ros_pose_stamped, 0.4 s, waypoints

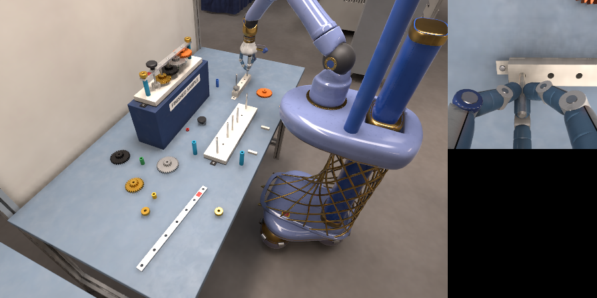R 513 -255 79, 0 0 -100, 46 89 0, 2, tips 0 -10 146, 8 5 146, -7 4 146. Base. Camera 14 1005 822, 32 -62 -71, -89 -45 0
pose: {position: {x: 0.5127, y: -0.2552, z: 0.0793}, orientation: {x: 0.235, y: 0.972, z: -0.002, w: 0.001}}
gripper: {position: 0.0021}
thumb: {thumb_x: 0.0000, thumb_y: -0.0100, thumb_z: 0.1457}
index: {index_x: 0.0079, index_y: 0.0051, index_z: 0.1459}
middle: {middle_x: -0.0069, middle_y: 0.0039, middle_z: 0.1460}
base: {forward: 0.0000, left: 0.0000, turn_left: 0.000}

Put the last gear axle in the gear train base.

pose: {position: {x: 0.5118, y: -0.2526, z: 0.1115}, orientation: {x: 0.235, y: 0.972, z: 0.002, w: 0.000}}
gripper: {position: 0.0017}
thumb: {thumb_x: 0.0000, thumb_y: 0.0039, thumb_z: 0.1378}
index: {index_x: -0.0090, index_y: -0.0050, index_z: 0.1340}
middle: {middle_x: 0.0107, middle_y: -0.0061, middle_z: 0.1342}
base: {forward: 0.0004, left: 0.0001, turn_left: 0.000}
